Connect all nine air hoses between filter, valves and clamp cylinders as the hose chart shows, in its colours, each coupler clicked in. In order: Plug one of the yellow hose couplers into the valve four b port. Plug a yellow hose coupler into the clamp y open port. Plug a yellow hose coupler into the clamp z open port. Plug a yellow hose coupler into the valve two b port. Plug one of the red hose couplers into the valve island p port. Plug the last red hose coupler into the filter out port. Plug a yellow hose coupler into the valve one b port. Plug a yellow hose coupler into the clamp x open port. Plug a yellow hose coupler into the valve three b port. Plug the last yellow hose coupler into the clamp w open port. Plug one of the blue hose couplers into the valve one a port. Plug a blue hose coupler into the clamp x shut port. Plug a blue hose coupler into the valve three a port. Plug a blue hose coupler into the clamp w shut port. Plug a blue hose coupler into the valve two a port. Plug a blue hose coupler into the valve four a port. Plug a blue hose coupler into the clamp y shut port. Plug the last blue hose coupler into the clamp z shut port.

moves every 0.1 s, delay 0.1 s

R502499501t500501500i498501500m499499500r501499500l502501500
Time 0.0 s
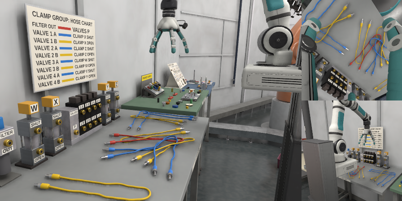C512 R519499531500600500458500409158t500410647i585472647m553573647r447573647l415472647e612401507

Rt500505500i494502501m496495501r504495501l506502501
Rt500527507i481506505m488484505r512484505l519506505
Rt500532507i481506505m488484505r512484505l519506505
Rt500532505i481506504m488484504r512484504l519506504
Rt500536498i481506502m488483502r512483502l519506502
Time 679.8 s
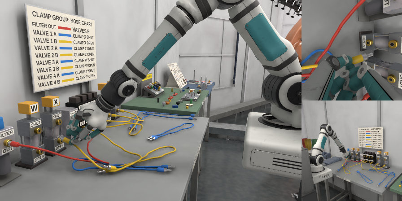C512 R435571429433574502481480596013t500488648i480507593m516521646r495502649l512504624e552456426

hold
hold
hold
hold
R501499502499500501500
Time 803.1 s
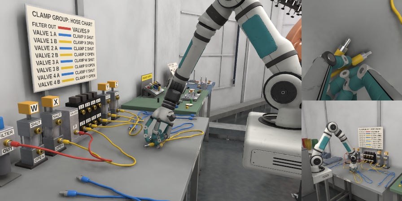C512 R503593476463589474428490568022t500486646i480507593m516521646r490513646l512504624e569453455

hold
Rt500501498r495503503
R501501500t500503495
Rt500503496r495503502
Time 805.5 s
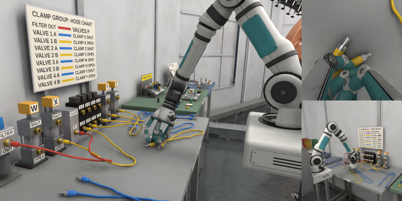C512 R503593476463589473428491568011t500501634i480507593m516521646r493512646l513507623e569453455

Rt500502502r503496499
Rt500497505
Rt500496506
Rt500496504
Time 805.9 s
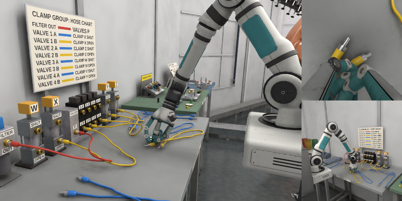C512 R503593476463589473428491568010t500500639i480507593m516521646r494511646l512505624e569453455

Rt500496503
Rt500494503
Rt500494503
Rt500493504r501498499
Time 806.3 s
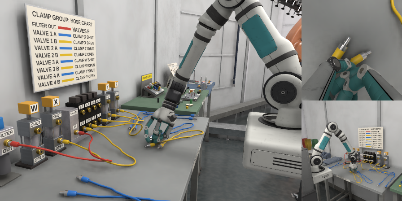C512 R503593476463589473428491568010t500499639i480507593m516521646r494510646l512504624e569453455

hold
Rt500494505
Rt500494506
Rt500495506
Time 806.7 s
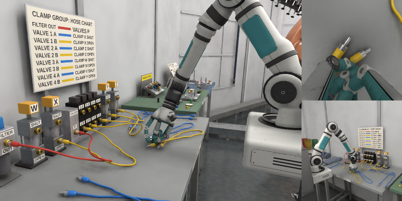C512 R503593476463589473428491568010t500498640i480507593m516521646r494509646l512504624e569453455

R501499499t500495506
R501498499t500494506
R501497499
R501496499t500497501
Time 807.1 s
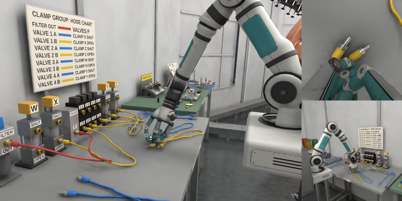C512 R503592476463589473428491568012t500496645i480507593m516521646r494510646l512504624e569452455

R501495499t500498499
R501495500
R501495500t500502498
R501496500t500502499
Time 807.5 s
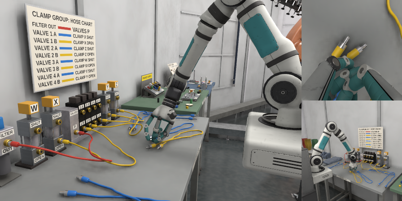C512 R503590476463589473428491568012t500494644i480507593m516521646r495509645l512504624e571451454

Rt500501500
Rt500500501
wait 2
Rt500491501r496504502
hold
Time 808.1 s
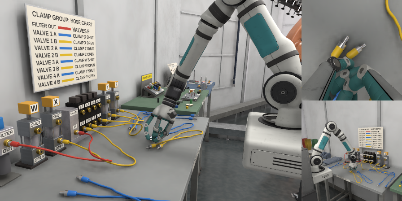C512 R503590476463589473428491568012t500494645i480507593m516521646r495509645l512504624e571451454

Rt500493500r496504501
Rt500499499
hold
hold
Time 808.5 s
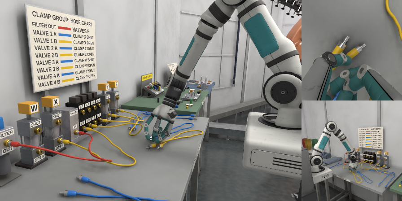C512 R503590476463589473428491568021t500487644i480507593m516521646r491513647l512504624e571451454

Rt500499500
Rt500498501
Rt500498502
hold
Rt500499501
hold
R501498500t500499500
R501497500
R501495500
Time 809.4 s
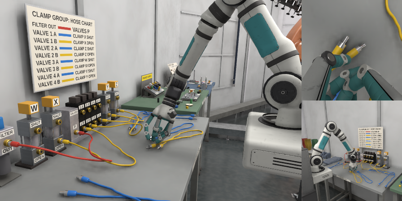C512 R503590476463589473428491568023t500484646i480507593m516521646r491513647l512504624e571451453

R501494499500498500500
R500493498500496500500
R498495497501492499500
R497498495501488499500
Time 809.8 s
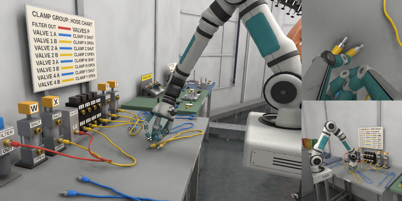C512 R503587475466590472423491563023t500484646i480507593m516521646r491513647l512504624e571450452

R497499494500486499500
R497499494500485499500
R497499494501485499500
R497499493501486498500
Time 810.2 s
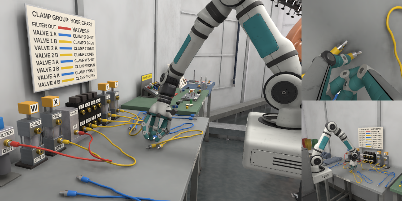C512 R501587472474590466411492545023t500484646i480507593m516521646r491513647l512504624e568452453

R496498494501486498500
R496499495500486499500
R498499495500488499500
R499499496500492499500
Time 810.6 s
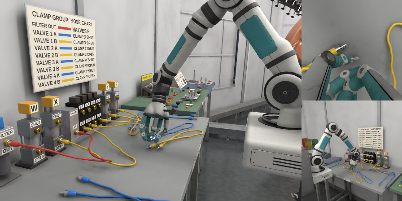C512 R500587470484591462403494525023t500484646i480507593m516521646r491513647l512504624e565454453

R500499498500496500500
hold
R501499500
hold
Rr495507500
hold
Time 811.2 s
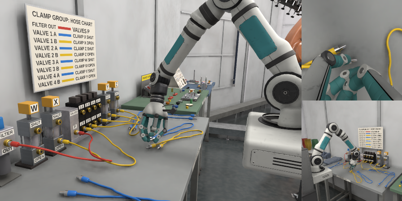C512 R499587469486591462403494522023t500484646i480507593m516521646r490513647l512504624e564454453

hold
hold
hold
hold
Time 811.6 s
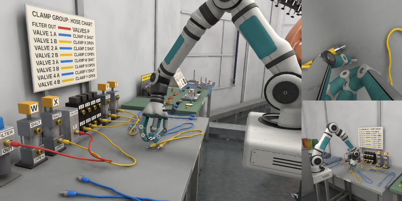C512 R499587469486591462403494522029t500484646i480507593m516521646r486520647l512504624e564454453

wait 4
R501501500
R501503500
R501505500
R501505500
R501506500
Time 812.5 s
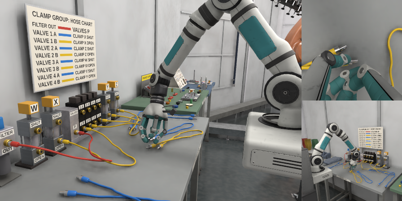C512 R499589469486591462403494522029t500484646i480507593m516521646r486520647l512504624e563455454

R501506500
R501505500
R501503500
R501502500
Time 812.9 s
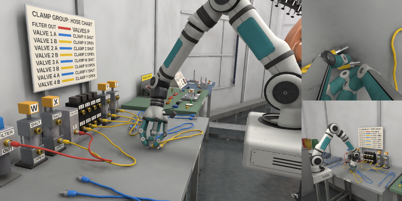C512 R499592469486591462403494522029t500484646i480507593m516521646r486520647l512504624e562456455

hold
hold
hold
Rt500487499
Rt500484500
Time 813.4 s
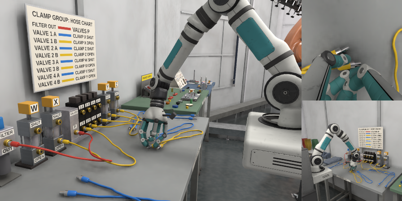C512 R499592469486591462403494522029t500483646i480507593m516521646r486520647l512504624e561456455

Rt500482501
Rt500478502
Rt500477501
Rt500477500
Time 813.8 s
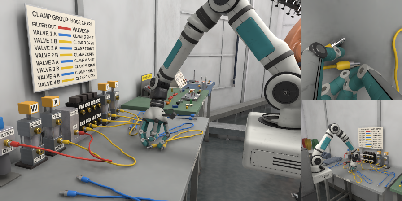C512 R499592469486591462403494522045t500459648i480507593m516521646r486520647l512504624e561456455

Rt500484499
hold
hold
hold
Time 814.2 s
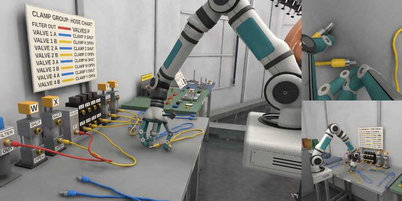C512 R499592469486591462403494522058t500439647i480507593m516521646r486520647l512504624e561456455

hold
hold
hold
Rt500516500
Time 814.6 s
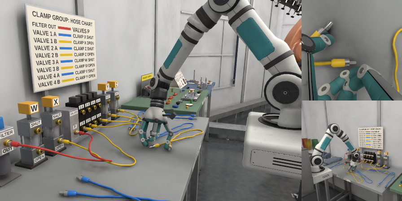C512 R499592469486591462403494522058t500439647i480507593m516521646r486520647l512504624e561456455

Rt500521501
Rt500521501
Rt500520499
hold
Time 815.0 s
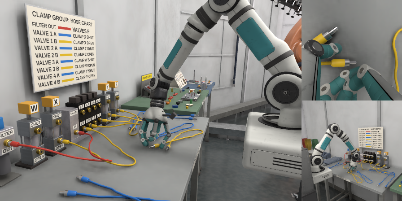C512 R499592469486591462403494522042t500463648i480507593m516521646r486520647l512504624e561456455

Rt500508499
hold
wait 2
R501497500
R501495500
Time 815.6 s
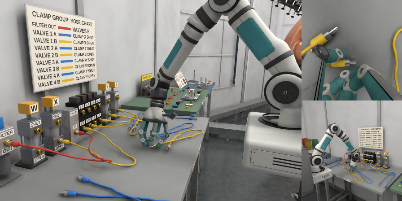C512 R499592469486591462403494522037t500471647i480507593m516521646r486520647l512504624e561456455

R501493500
R502492501500501500500
R505493502500505500500
R508496504499509501500
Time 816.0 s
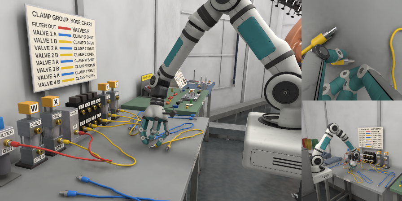C512 R500589469485591462403494524037t500471647i480507593m516521646r486520647l512504624e564455454

R511498505499512501500
R512500506499515501500
R512500505499515502500
R512500506499515502500
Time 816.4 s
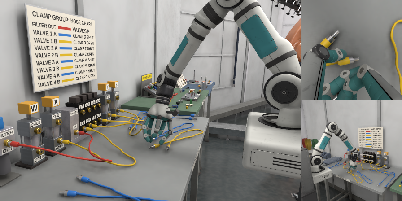C512 R504589471476590464410493542037t500471647i480507593m516521646r486520647l512504624e569452454

R512499506499515501500
R511500506498514501500
R509500504499511501500
R507500503500508501500
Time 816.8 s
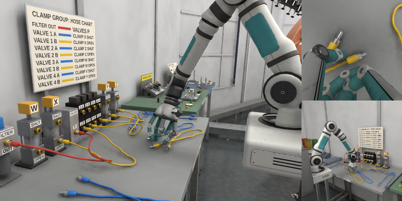C512 R508589474467589469421492561037t500471647i480507593m516521646r486520647l512504624e573450453

R504499501500504500500
hold
R501499500500500500500
hold
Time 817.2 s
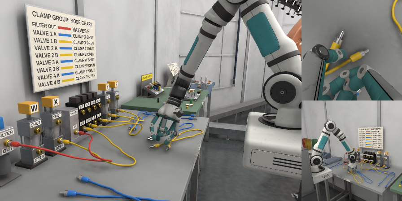C512 R509589475465589470424492565037t500471647i480507593m516521646r486520647l512504624e573450453

Rt500510500r505493500
Rt500513500
hold
Rt500505500
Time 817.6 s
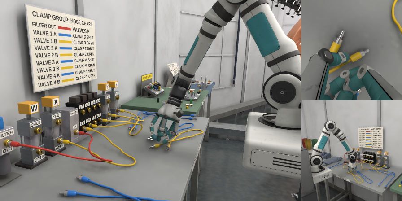C512 R509589475465589470425492565025t500483647i480507593m516521646r490514647l512504624e573450453

hold
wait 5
R500500499
R500502499
R500504499500501500500
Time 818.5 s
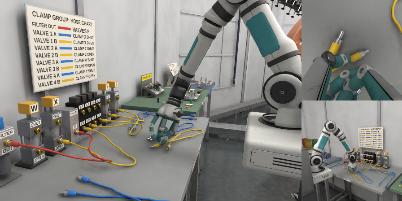C512 R509590474465589470425492565023t500484647i480507593m516521646r491513647l512504624e573450453

R500505498
R500504498
R501503499
R501503500
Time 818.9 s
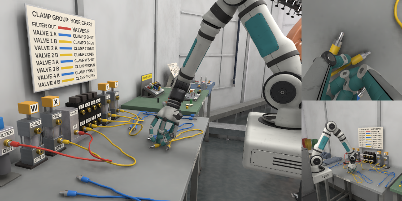C512 R509592474465589471425493566023t500484647i480507593m516521646r491513647l512504624e572451454

R501503500
R501502500
R501501500
hold
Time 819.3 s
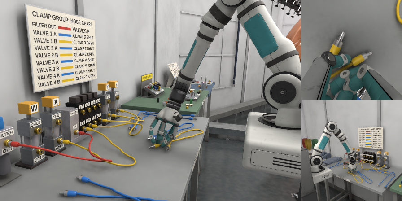C512 R509593474465589471425492566022t500484647i480507593m516521646r492513646l512504624e571452455

Rr498501501
Rr496501502
Rr495502502
Rr494502502
Rr493503503
R501501500r493503503
Rr492503503
Rr492504504
Rr491504504
Rr490505504
Rt500508500r495501503
Rr503492499
hold
